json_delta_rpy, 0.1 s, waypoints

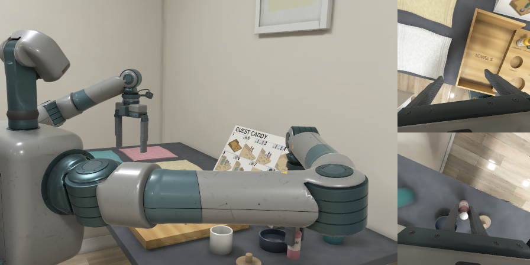R 529 -452 880, 0 0 -100, -99 15 0, 31. L 608 267 995, 0 0 -100, 0 -100 0, 128. Base. Camera -366 -827 1324, 77 61 -18, 62 -78 3

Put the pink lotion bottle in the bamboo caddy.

{"right": {"position": {"x": 1.3, "y": 13.1, "z": 28.3}, "rotation": {"roll": -0.4, "pitch": -0.4, "yaw": -0.1}, "grip": 0.20}, "left": {"position": {"x": -0.2, "y": 1.1, "z": -0.2}, "rotation": {"roll": 0.0, "pitch": -0.1, "yaw": 0.0}}}
